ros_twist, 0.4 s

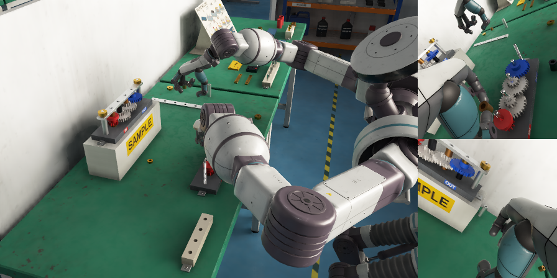R 848 -122 155, 7 0 -100, 100 6 7, 34, tips 24 21 138, 23 96 140, 9 54 92. L 660 177 113, 6 -7 -100, -68 73 -9, 6, tips 24 -38 133, 27 -73 135, 9 -56 79. Base. Camera 265 1194 877, 30 -78 -55, -93 -36 0

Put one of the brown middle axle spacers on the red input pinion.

right_twist: {linear: {x: 0.000, y: 0.000, z: 0.000}, angular: {x: 0.00, y: 0.00, z: 0.00}}
right_gripper: {position: 0.034}
right_thumb: {thumb_x: 0.000, thumb_y: 0.000, thumb_z: 0.000}
right_index: {index_x: 0.000, index_y: 0.000, index_z: 0.000}
right_middle: {middle_x: 0.000, middle_y: 0.000, middle_z: 0.000}
left_twist: {linear: {x: -0.007, y: -0.007, z: -0.013}, angular: {x: 0.03, y: -0.01, z: 0.00}}
left_gripper: {position: 0.000}
left_thumb: {thumb_x: 0.000, thumb_y: 0.000, thumb_z: 0.000}
left_index: {index_x: 0.000, index_y: 0.000, index_z: 0.000}
left_middle: {middle_x: 0.000, middle_y: 0.000, middle_z: 0.000}
cmd_vel: {linear: {x: 0.000, y: 0.000}, angular: {z: 0.000}}
